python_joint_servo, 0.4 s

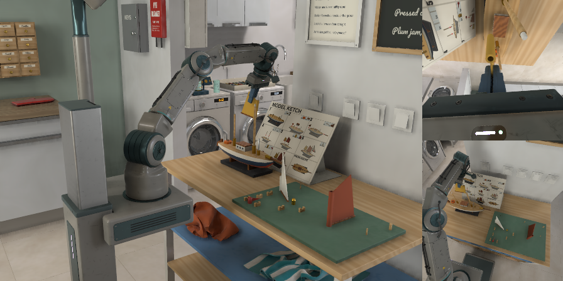R joints -27 47 -37 50 46 95 78, 668 201 308, -8 34 -94, -98 -20 1, 2. Torso joints 554. Camera -511 -1269 671, 53 80 -28, 84 -55 0
arm.servo_j([-0.463, 0.814, -0.647, 0.869, 0.805, 1.659, 1.369])
arm.gripper.move(0.002)
torso.move(0.554)

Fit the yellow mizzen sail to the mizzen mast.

arm.servo_j([-0.589, 0.764, -0.648, 0.867, 0.828, 1.603, 1.658])
arm.gripper.move(0.000)
